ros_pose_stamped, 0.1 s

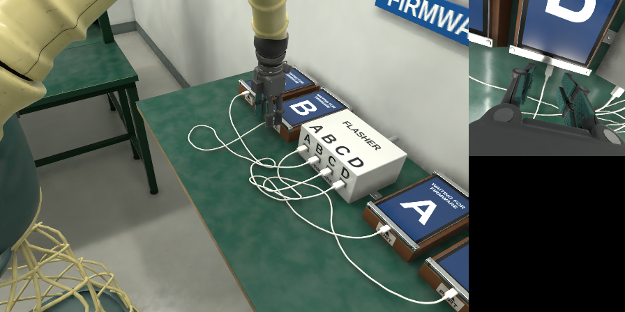R 786 -84 887, 3 -1 -100, -21 -98 0, 50. Base. Camera 158 -675 1503, 48 57 -67, 76 -65 0
pose: {position: {x: 0.7857, y: -0.0839, z: 0.8873}, orientation: {x: 0.994, y: -0.107, z: 0.014, w: 0.004}}
gripper: {position: 0.0498}
base: {forward: 0.0000, left: 0.0000, turn_left: 0.000}

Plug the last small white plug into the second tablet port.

pose: {position: {x: 0.7580, y: -0.0784, z: 0.9333}, orientation: {x: 0.996, y: -0.088, z: 0.010, w: 0.001}}
gripper: {position: 0.0786}
base: {forward: 0.0001, left: 0.0000, turn_left: 0.000}
